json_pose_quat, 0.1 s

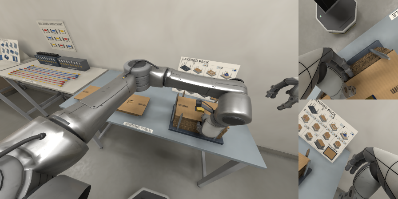R 581 -434 263, 8 1 -100, 99 -8 8, 56, tips 13 15 134, 26 87 135, 7 87 135, -11 43 71. L 501 -164 134, 83 -6 -55, 55 -3 83, 21, tips 15 -30 134, 25 -67 136, 7 -67 135, -11 -45 64. Base. Head 14 41. Camera 137 17 555, 73 19 -66, 25 -97 0
{"right": {"position": [0.581, -0.434, 0.263], "rotation": [0.023, 0.735, 0.677, 0.034], "gripper": 0.056, "thumb": [0.013, 0.015, 0.134], "index": [0.026, 0.087, 0.135], "middle": [0.007, 0.087, 0.135], "ring": [-0.011, 0.043, 0.071]}, "left": {"position": [0.501, -0.164, 0.134], "rotation": [0.347, 0.644, 0.602, 0.320], "gripper": 0.021, "thumb": [0.015, -0.030, 0.134], "index": [0.025, -0.067, 0.136], "middle": [0.007, -0.067, 0.135], "ring": [-0.011, -0.045, 0.064]}, "base": [0.000, 0.000, 0.000], "head": [0.250, 0.721]}

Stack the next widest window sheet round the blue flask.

{"right": {"rotation": [0.024, 0.735, 0.677, 0.033], "index": [0.026, 0.087, 0.136], "middle": [0.007, 0.086, 0.135], "ring": [-0.011, 0.043, 0.070]}, "left": {"position": [0.487, -0.163, 0.134], "rotation": [0.337, 0.647, 0.607, 0.315], "gripper": 0.039, "thumb": [0.014, -0.021, 0.134], "index": [0.026, -0.078, 0.135], "middle": [0.007, -0.077, 0.135], "ring": [-0.011, -0.044, 0.069]}, "head": [0.248, 0.722]}
